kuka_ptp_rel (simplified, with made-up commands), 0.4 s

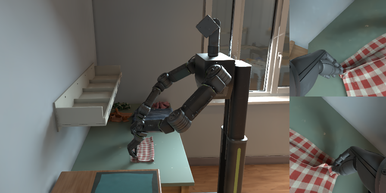R joints 58 31 -99 78 36 -52 81, 525 -152 40, -20 3 -98, 97 -15 -21, 0, tips 14 32 105, 19 44 106, 4 44 106, -11 38 102, -23 40 92. L joints 47 25 -82 75 29 -59 72, 529 110 41, -20 -3 -98, -97 -13 20, 0, tips 13 -35 106, 19 -40 105, 3 -41 107, -11 -38 102, -23 -39 92. Torso joints 844. Base. Camera 458 1495 867, 0 -95 -31, -100 1 -2

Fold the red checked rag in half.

R: PTP_REL {A1 -0.45, A2 -1.38, A3 0.00, A4 -3.35, A5 1.71, A6 1.91, A7 -2.28}
R: GRIP(0.1)
L: PTP_REL {A1 -0.15, A2 -1.40, A3 -0.06, A4 -3.28, A5 0.84, A6 1.25, A7 -1.38}
L: GRIP(0.3)
